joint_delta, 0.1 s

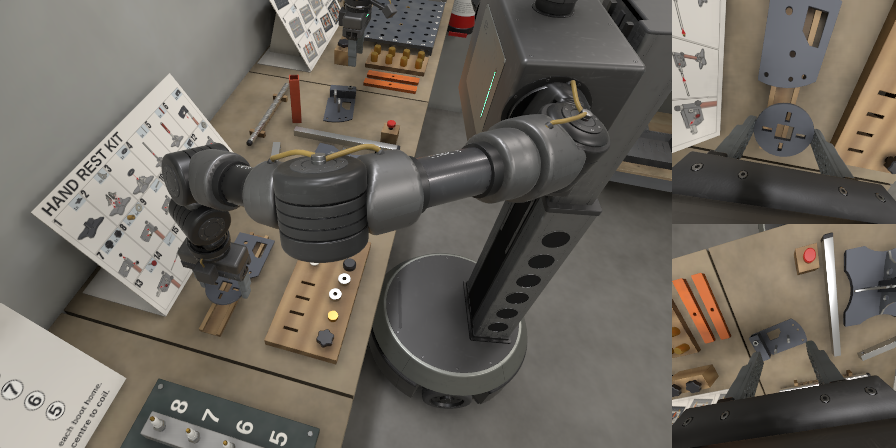R joints 123 48 -111 137 -77 18 -172, 389 -300 189, 0 0 -100, 19 98 0, 60. L joints 103 35 -122 80 -67 14 34, 594 355 64, 0 -1 -100, -98 18 -1, 75. Torso joints 704. Base. Camera 350 769 771, 5 -64 -77, -100 -9 1

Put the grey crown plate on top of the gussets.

R500500500500500499500500 L526500519556476499549491
